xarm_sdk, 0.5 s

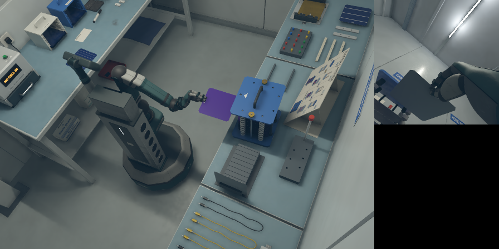R 77 -484 209, 0 -100 6, 0 6 100, 0, tips 15 42 123, 23 52 125, 5 52 125. Base. Camera -759 -1000 1564, 41 34 -85, 41 -90 -16
arm.set_servo_cartesian([76.8, -484.1, 208.6, 86.5, -0.1, 0.2])
arm.set_gripper_position(0)
arm.move_thumb(14.8, 41.9, 123.5)
arm.move_index(23.3, 51.8, 125.1)
arm.move_middle(5.0, 52.0, 124.5)
base.move(0.0, 0.0, 0.0)

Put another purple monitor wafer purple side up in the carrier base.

arm.set_servo_cartesian([76.5, -484.1, 208.7, 86.6, 0.0, 0.4])
arm.set_gripper_position(1)
arm.move_thumb(17.9, 60.8, 115.2)
arm.move_index(20.7, 41.0, 120.2)
arm.move_middle(5.2, 43.2, 119.8)
base.move(30.0, 0.0, 0.2)
